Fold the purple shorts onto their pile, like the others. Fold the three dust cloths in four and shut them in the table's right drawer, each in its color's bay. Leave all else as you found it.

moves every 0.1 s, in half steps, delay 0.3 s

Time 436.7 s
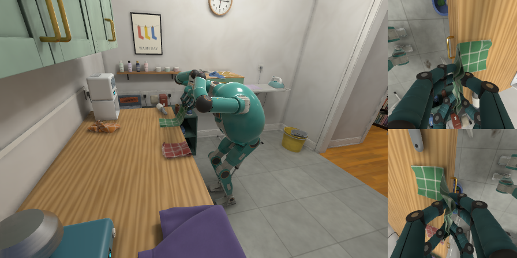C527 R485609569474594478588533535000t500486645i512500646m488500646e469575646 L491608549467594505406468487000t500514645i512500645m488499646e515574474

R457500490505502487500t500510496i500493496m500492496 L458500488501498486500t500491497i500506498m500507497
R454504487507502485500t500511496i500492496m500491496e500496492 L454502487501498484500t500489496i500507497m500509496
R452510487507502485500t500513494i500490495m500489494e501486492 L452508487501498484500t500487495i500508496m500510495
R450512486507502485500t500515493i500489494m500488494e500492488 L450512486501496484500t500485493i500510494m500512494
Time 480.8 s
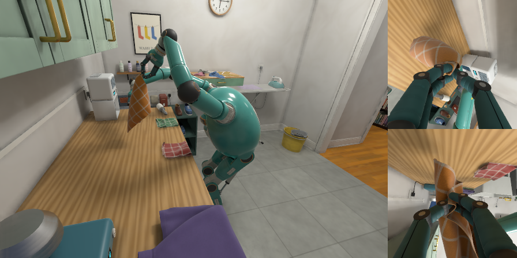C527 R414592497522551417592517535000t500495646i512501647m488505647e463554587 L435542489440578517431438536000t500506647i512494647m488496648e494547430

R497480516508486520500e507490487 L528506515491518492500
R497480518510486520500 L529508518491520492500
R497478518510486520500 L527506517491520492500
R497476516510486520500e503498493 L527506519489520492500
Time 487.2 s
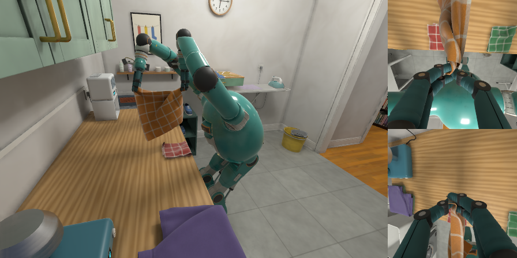C527 R428555466485591461468533589000t500495646i512499646m488505647e469529551 L487555481500600500475500597000t500505646i512493647m488496648e510533420

hold
hold
hold
hold
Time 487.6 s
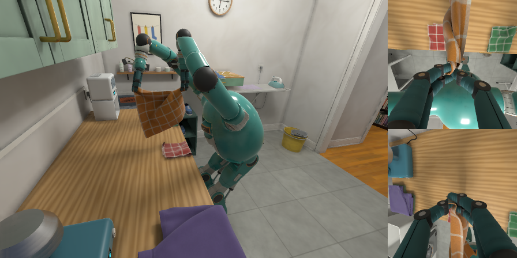C527 R428555466485591461468533589000t500495646i512499646m488505647e469529551 L487555481500600500475500597000t500505646i512493647m488496648e510533420

hold
hold
hold
hold
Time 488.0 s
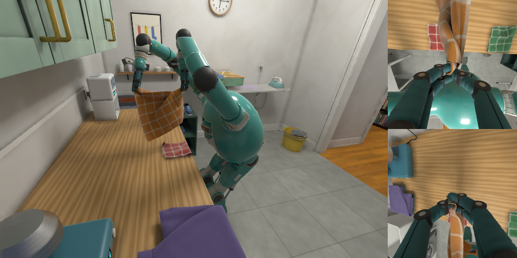C527 R428555466485591461468533589000t500495646i512499646m488505647e469529551 L487555481500600500475500597000t500505646i512493647m488496648e510533420

hold
hold
hold
hold
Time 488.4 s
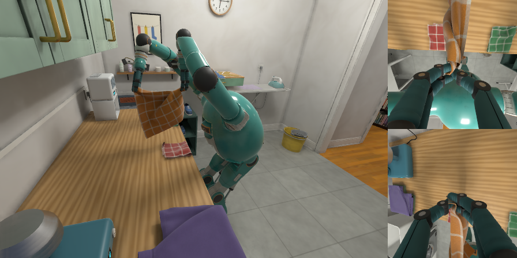C527 R428555466485591461468533589000t500495646i512499646m488505647e469529551 L487555481500600500475500597000t500505646i512493647m488496648e510533420

hold
hold
hold
hold
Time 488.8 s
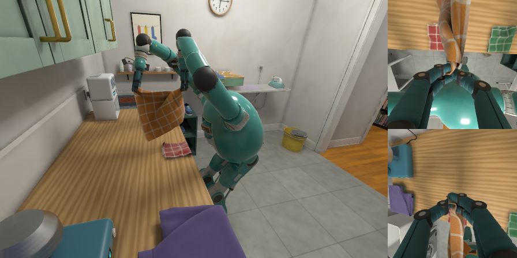C527 R428555466485591461468533589000t500495646i512499646m488505647e469529551 L487555481500600500475500597000t500505646i512493647m488496648e510533420

hold
hold
hold
hold
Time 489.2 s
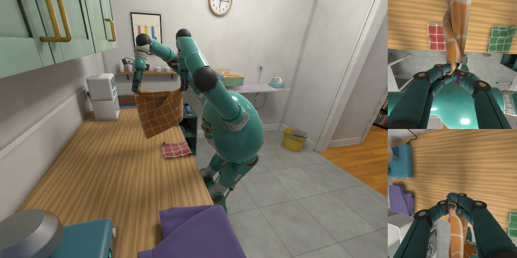C527 R428555466485591461468533589000t500495646i512499646m488505647e469529551 L487555481500600500475500597000t500505646i512493647m488496648e510533420

hold
hold
hold
hold
